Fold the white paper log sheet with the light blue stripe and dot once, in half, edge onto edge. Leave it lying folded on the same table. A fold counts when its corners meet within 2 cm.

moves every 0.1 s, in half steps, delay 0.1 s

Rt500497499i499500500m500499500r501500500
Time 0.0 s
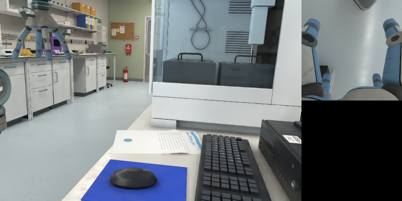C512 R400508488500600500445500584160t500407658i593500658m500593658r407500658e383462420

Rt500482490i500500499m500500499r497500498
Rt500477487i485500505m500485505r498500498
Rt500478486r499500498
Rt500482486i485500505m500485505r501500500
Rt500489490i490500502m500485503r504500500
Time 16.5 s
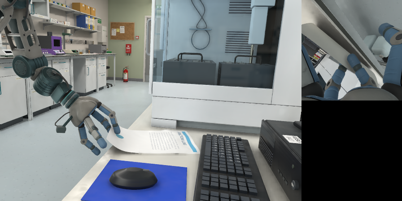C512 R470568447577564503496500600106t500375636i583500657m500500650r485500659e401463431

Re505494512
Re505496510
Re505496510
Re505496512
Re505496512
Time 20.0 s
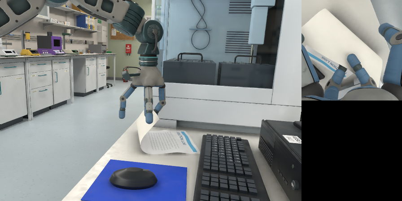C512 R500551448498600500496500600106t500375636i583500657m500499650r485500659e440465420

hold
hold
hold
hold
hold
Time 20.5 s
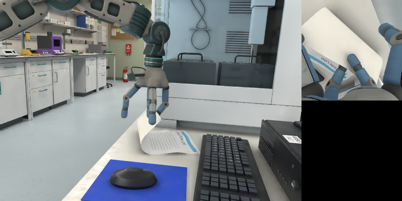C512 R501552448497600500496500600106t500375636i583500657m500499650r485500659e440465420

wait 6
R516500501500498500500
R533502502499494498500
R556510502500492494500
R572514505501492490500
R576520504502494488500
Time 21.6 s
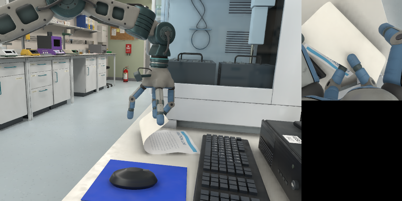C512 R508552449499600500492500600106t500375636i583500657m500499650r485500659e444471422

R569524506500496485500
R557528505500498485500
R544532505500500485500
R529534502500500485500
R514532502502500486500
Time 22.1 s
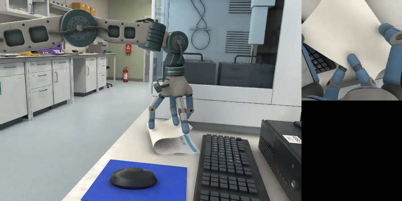C512 R525559450509600501489500599106t500375636i583500657m500499650r485500659e450488427

R506526502
R502524501502500494500
R499522502499500496500
R498516499
R500510500
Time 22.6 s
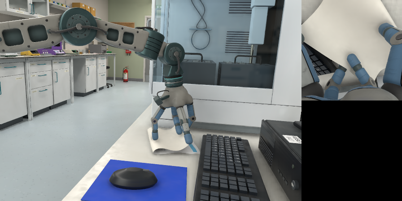C512 R527566450517599502489500599106t500375636i583500657m500499650r485500659e449486426

hold
hold
hold
Rr494500500
R500504500501500498500
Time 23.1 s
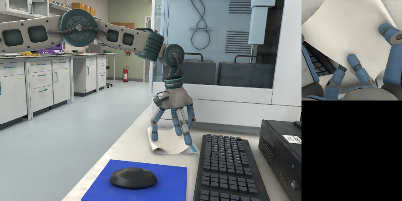C512 R527567450516599502489500599106t500375636i583500657m500499650r484500659e450487426

hold
Rr494500500
Rr494500500
Rr494500500
Rr494500499
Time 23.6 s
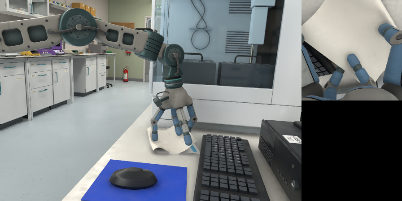C512 R527567450517599502489500599106t500375636i582500657m500499650r476500659e449487426

Rr494500499
Rr494500499
Rr494500499
Rr494500499
Rr493500500
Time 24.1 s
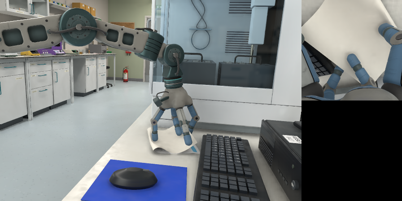C512 R527567450517599502489500599106t500375636i582500657m500499650r468500658e449487426

Rr492500500
Rr491500500
R500504500500500494500r491500500
R498502499501500490500r491500500e488474486
R496488499502500486500r490500500
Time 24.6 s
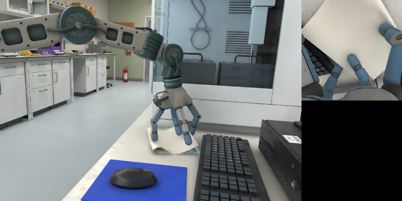C512 R526567450518598502489500599106t500375636i583500657m500499650r456500658e449486426

R495470503502500486500r490500500
R488454519501500490500r492500500
R478448537
R480474554
R485506564
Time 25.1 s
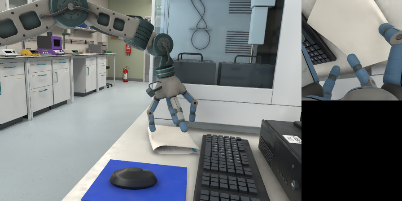C512 R523557455526596503489500599106t500375636i583500657m500499650r445500658e444475424

R493528550
R497536524
R499532504
R500528500
R500516500
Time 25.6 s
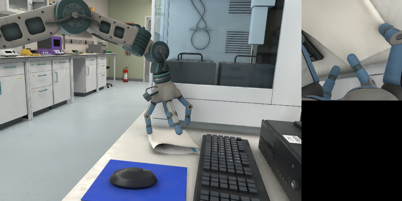C512 R522564464526597503489500599106t500375636i583500657m500499650r445500658e444479431

R500506500
R500494500
R501478496
R503464476
R505458447
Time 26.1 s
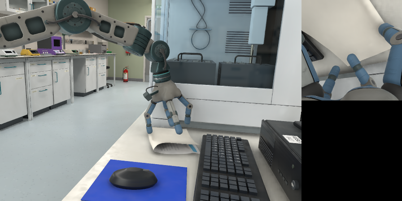C512 R522562463525597503489500599106t500375636i583500657m500499650r445500658e444478431

R508468419e497472439
R509482400
R510502398
R510516409
R506528439
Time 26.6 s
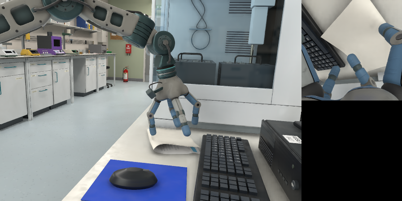C512 R524558440526597503489500599106t500374636i583500657m500499650r445500658e443471416

R502534467
R500534492
R501528498
R500518500
hold
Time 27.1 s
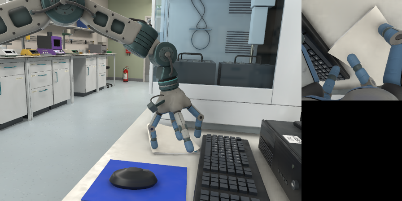C512 R525565434526597503489500599106t500374636i582500657m500499650r445500658e445474411

hold
hold
R500492500t500512509i495500500m500517506r479500499
R498476501t500539521i502500500m500569511r472500499
R489448501499500496500i503500500m500578508
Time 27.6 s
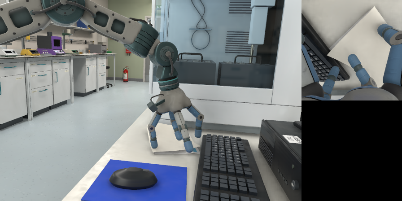C512 R525564434525597503489500599107t500380641i580500657m500506653r437500658e445474412

R473428500499500496500t500527512
R455420503500500494500t500512503m500537495r494500500
R441422503502500492500
R431428507502500492500
R426434509500500494500
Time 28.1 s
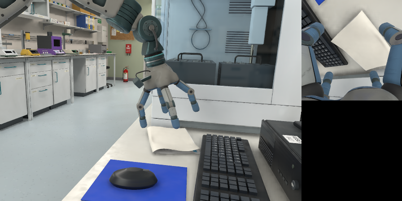C512 R514545434531595504489499599146t500416657i584500657m500582658r416500657e434458408

R423446514500500494500
R425456515500500494500e429458479
R441470509499502496500
R461482505501500498500
R483494507
